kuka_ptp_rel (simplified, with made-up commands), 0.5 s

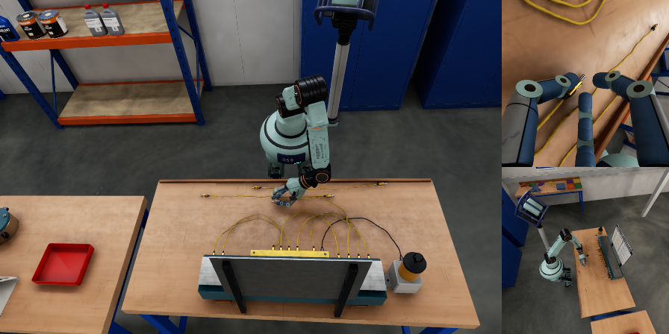R joints -18 30 126 112 -56 41, 371 -68 34, 9 -75 -65, -82 -43 38, 20, tips 0 -18 147, 16 9 147, -15 9 147. Torso joints 280. Base. Camera 1204 -17 1310, -62 -11 -78, -6 99 -10

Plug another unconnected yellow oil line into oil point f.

PTP_REL {A1 0.19, A2 1.81, A3 -0.17, A4 -1.99, A5 0.84, A6 1.63}
GRIP(20.1)
